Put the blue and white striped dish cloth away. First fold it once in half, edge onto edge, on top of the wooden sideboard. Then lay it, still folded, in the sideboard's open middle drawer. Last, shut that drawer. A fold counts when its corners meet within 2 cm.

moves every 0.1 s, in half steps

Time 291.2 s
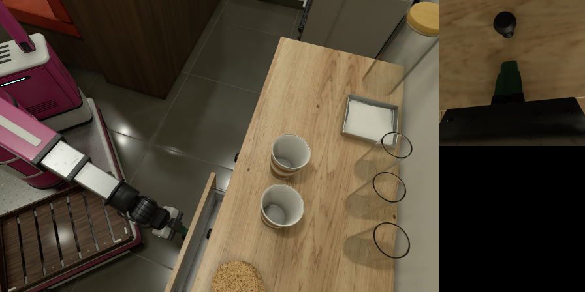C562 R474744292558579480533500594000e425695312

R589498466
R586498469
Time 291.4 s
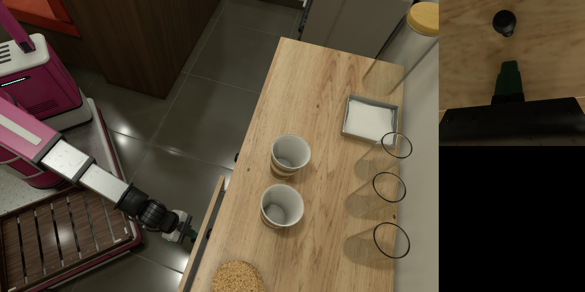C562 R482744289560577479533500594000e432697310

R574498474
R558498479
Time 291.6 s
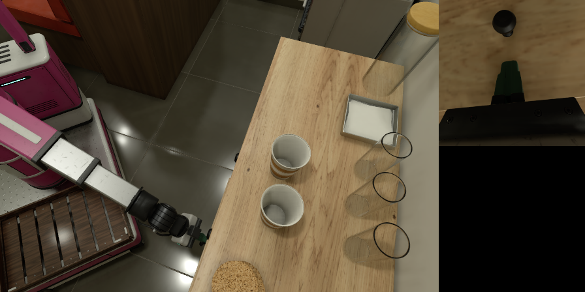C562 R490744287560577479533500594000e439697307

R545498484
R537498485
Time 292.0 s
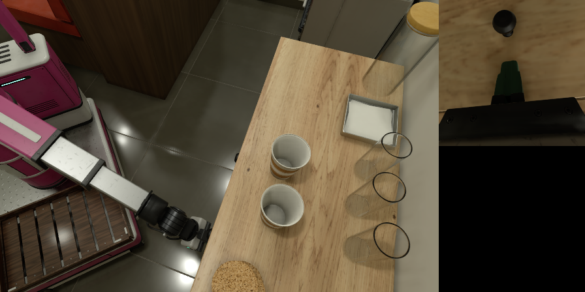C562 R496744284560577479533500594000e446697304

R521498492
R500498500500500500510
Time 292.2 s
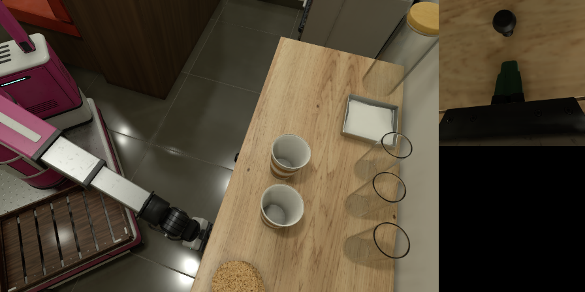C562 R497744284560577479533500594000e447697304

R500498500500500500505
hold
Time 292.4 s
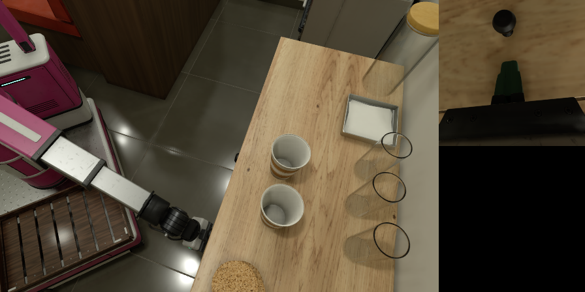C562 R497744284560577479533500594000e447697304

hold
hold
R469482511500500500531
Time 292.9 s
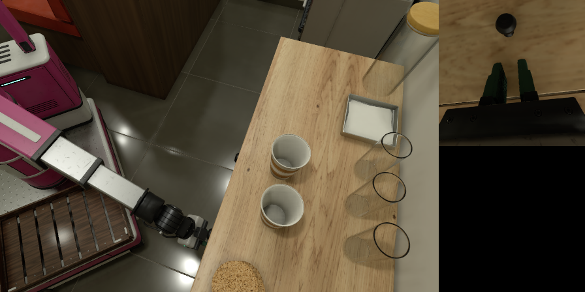C562 R491741286560577479533500594035e441694307

R420458529500500498540
R422458529500500500540
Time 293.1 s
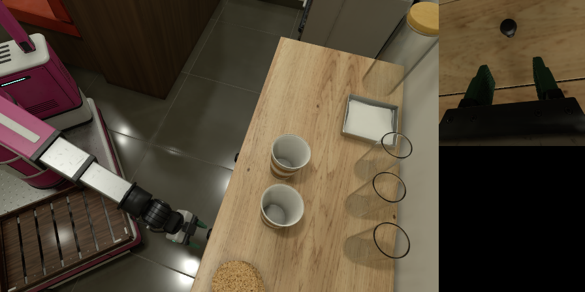C562 R483736289561577479533500594073e432690310

R428460526500500500521
R453474516
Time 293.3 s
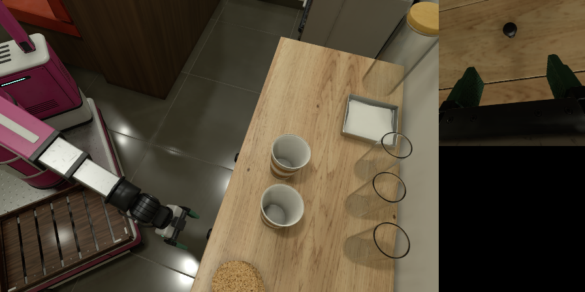C562 R475732292560577479533500594094e425686313

R482488506
hold
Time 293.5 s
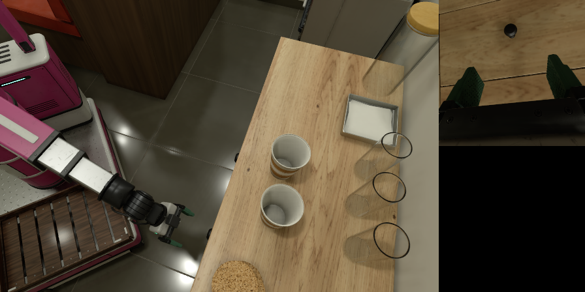C562 R473731293561577479533500594094e422685314

hold
hold
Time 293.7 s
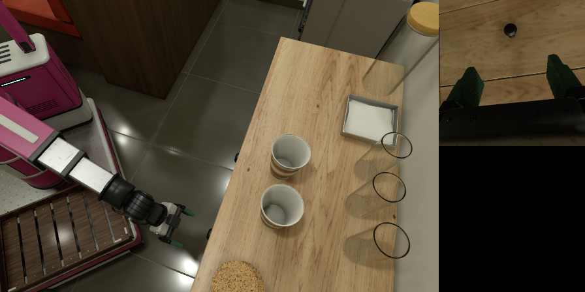C562 R473731293561577479533500594094e423685314

hold
hold
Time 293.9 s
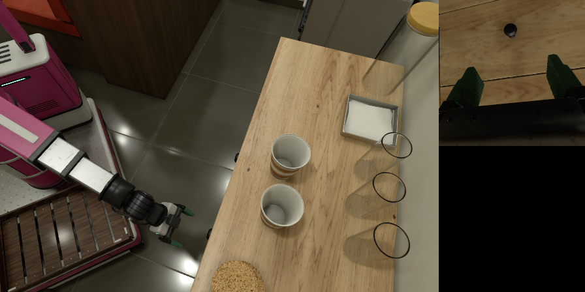C562 R473731293561577479533500594094e423685314

hold
hold
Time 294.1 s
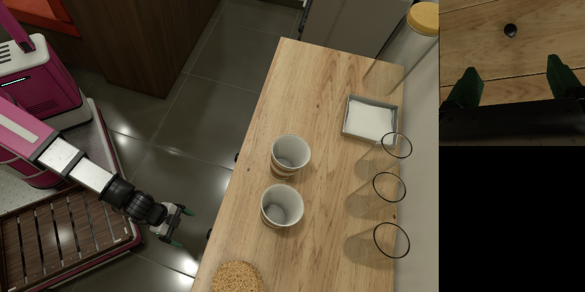C562 R473731293561577479533500594094e423685314

hold
hold
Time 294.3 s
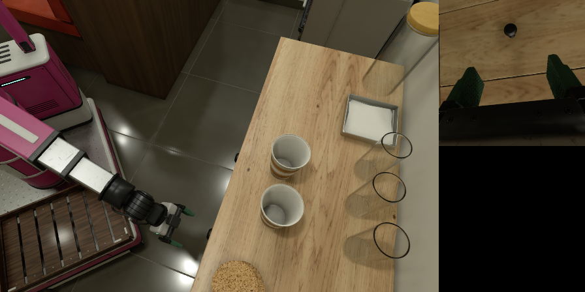C562 R473731293561577479533500594094e423685314

done
